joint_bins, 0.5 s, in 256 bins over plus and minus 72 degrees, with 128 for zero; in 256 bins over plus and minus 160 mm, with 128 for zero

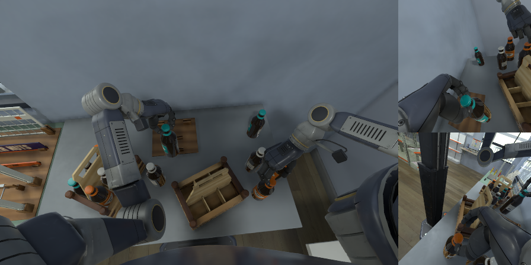R joints 78 75 -122 93 114 -73 -88, 262 -276 229, -31 -5 -95, -18 98 1, 48, tips 15 15 124, 24 78 125, 6 78 125, -10 41 66, -21 39 59. L joints -42 25 49 99 18 -101 -49, 448 69 293, -13 -11 -99, -63 77 0, 19, tips 15 -27 124, 24 -60 125, 6 -61 126, -10 -43 56, -22 -42 51. Torso joints 831. Base. Head -6 60. Camera 100 -9 855, 49 -5 -87, -10 -99 0

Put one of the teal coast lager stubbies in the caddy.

128 128 128 128 128 128 128 129 128 128 128 128 128 128 128 128 128 128 128 128 128 128 128 109 115 130 145 136 125 138 11 129 128 128 128 128 128 128 129 127 128 128 128 128 128 128 128 128 128 128 128 128
